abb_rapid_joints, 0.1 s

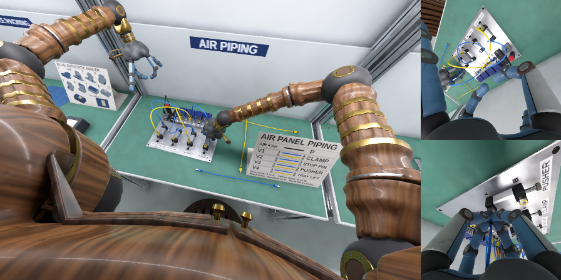R joints 8 90 -127 102 56 -38 10, 590 155 81, 21 33 -92, -28 92 26, 8, tips 0 -12 177, 12 2 176, 2 16 179, -16 1 178. L joints 63 93 -94 73 110 -95 -80, 690 525 355, -17 -26 -95, -3 97 -26, 20, tips 0 20 163, 146 0 158, 0 -20 163, -146 0 157. Torso joints 444. Base. Camera 102 21 872, 49 13 -86, 25 -97 0
T_ROB_R: MoveAbsJ [8.0,89.7,-127.5,102.2,56.1,-38.2,10.1], vmax, fine, tool0;
T_ROB_R: g_MoveTo 8.4;
T_ROB_R: Set_thumb [0.0,-12.0,176.8];
T_ROB_R: Set_index [11.9,1.7,176.0];
T_ROB_R: Set_middle [2.1,16.0,179.0];
T_ROB_R: Set_ring [-15.9,0.6,178.1];
T_ROB_L: MoveAbsJ [63.3,93.1,-93.6,72.7,110.5,-94.7,-79.7], vmax, fine, tool0;
T_ROB_L: g_MoveTo 20.2;
T_ROB_L: Set_thumb [0.0,19.8,162.6];
T_ROB_L: Set_index [145.9,-0.1,157.7];
T_ROB_L: Set_middle [0.0,-20.0,162.7];
T_ROB_L: Set_ring [-146.0,0.2,157.4];
Set_torso [444.1];
Set_base [0.0,0.0,0.0];

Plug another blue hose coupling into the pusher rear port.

T_ROB_R: MoveAbsJ [8.0,89.4,-127.5,101.9,55.8,-38.0,10.2], vmax, fine, tool0;
T_ROB_R: g_MoveTo 9.5;
T_ROB_R: Set_thumb [0.0,-12.3,176.5];
T_ROB_R: Set_index [12.5,2.0,175.8];
T_ROB_R: Set_middle [2.1,16.9,178.8];
T_ROB_R: Set_ring [-16.6,0.9,177.9];
T_ROB_L: MoveAbsJ [63.0,93.6,-92.6,75.8,110.3,-94.4,-76.7], vmax, fine, tool0;
T_ROB_L: Set_index [145.0,-0.2,158.2];
T_ROB_L: Set_middle [0.0,-19.9,162.8];
T_ROB_L: Set_ring [-146.2,0.2,157.1];
Set_base [-0.1,-0.1,0.0];
